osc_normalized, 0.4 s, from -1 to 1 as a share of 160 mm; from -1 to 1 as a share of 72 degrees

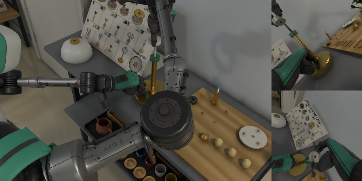R 609 -105 255, 0 0 -100, 86 51 0, 36, tips 15 19 125, 24 70 126, 6 70 126, -10 43 56, -22 42 51. L 565 -94 21, 46 -24 -86, -76 40 -51, 0, tips 9 -54 119, 16 -58 127, 6 -44 70, -10 -42 61, -21 -40 56. Base. Camera -13 -540 770, 55 45 -71, 64 -77 1

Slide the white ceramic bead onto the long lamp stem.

[0.005, -0.017, -0.007, 0.000, 0.000, 0.000, 0.57, 0.000, 0.000, 0.000, 0.000, 0.000, 0.000, 0.000, 0.000, 0.000, 0.000, 0.000, 0.000, 0.000, 0.000, 0.000, 0.000, 0.000, 0.000, 0.000, 0.000, 0.000, 0.99, 0.000, 0.000, 0.000, 0.000, 0.000, 0.000, 0.000, 0.000, 0.000, 0.000, 0.000, 0.000, 0.000, 0.000, 0.000, 0.000, 0.000, 0.000]
